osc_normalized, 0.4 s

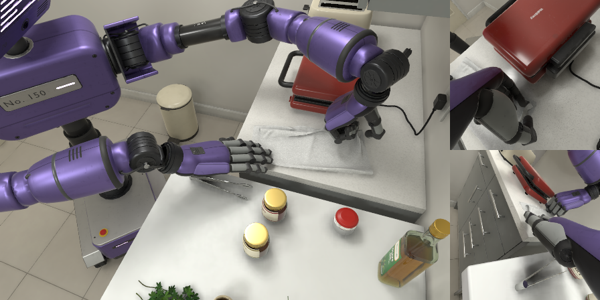R 636 454 861, 12 17 -98, -2 99 17, 52, tips 97 182 131, 47 251 169, 7 269 179, -31 254 170, -70 215 149. L 738 949 929, 31 37 -88, 79 40 45, 13, tips 29 -54 196, 30 -111 198, 11 -76 128, -17 -70 114, -38 -69 100. Camera 1203 285 1754, -59 21 -78, 42 91 -7

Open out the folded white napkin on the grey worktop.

[0.000, 0.000, 0.000, 0.000, 0.000, 0.000, 0.39, 0.000, 0.000, 0.000, 0.000, 0.000, 0.000, 0.000, 0.000, 0.000, 0.000, 0.000, 0.000, 0.000, 0.000, 0.000, 0.002, 0.001, 0.045, 0.000, 0.000, 0.000, 0.83, 0.000, 0.000, 0.000, 0.000, 0.000, 0.000, 0.002, -0.001, 0.007, 0.000, 0.000, 0.000, 0.004, 0.001, 0.014]
